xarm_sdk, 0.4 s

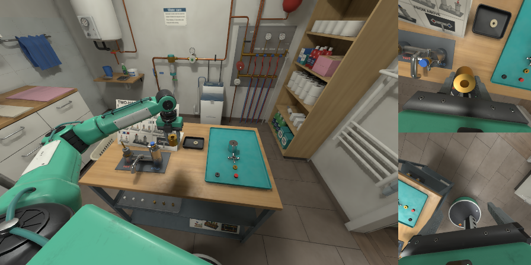R 420 -422 1142, 0 0 -100, -57 -82 0, 110. L 540 318 1025, 0 0 -100, 27 -96 0, 46. Base. Camera 134 29 1477, 71 26 -65, 35 -94 0
right.set_servo_cartesian([420.2, -421.5, 1141.9, -179.8, 0.0, -34.8])
right.set_gripper_position(850)
left.set_servo_cartesian([540.1, 317.7, 1025.3, 179.9, 0.0, 15.7])
left.set_gripper_position(355)
base.move(0.0, 0.0, 0.0)

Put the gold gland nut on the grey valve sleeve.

right.set_servo_cartesian([420.1, -421.5, 1141.8, -179.8, 0.0, -34.8])
left.set_servo_cartesian([515.0, 413.8, 1040.7, 180.1, 0.1, 15.7])
left.set_gripper_position(293)
base.move(-0.1, 0.0, 0.0)
